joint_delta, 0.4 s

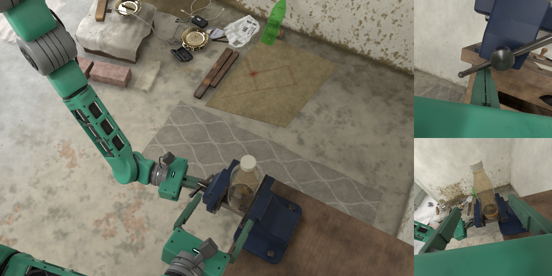R joints 12 -42 51 79 100 -93 121, 415 -99 234, 39 87 -30, 91 -42 -2, 103. L joints -42 -18 21 35 20 67 138, 394 49 6, 98 -18 0, -18 -98 0, 0. Torso joints 532. Base. Camera 400 -355 986, -3 49 -87, 100 7 0

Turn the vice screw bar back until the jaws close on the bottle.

R500502500498500500500500 L524302643680585374450500 B500500500
